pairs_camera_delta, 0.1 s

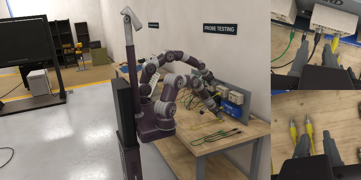R 645 206 1536, 61 67 42, 27 31 -91, 28. L 624 -43 1625, 59 66 47, 37 29 -88, 28. Base. Camera 867, -10 -93 -35

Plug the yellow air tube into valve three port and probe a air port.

R: position x=+0 y=-1 z=+2 | L: position x=+0 y=+0 z=+0 | base forward=+0 left=+0 turn_left=+0.0
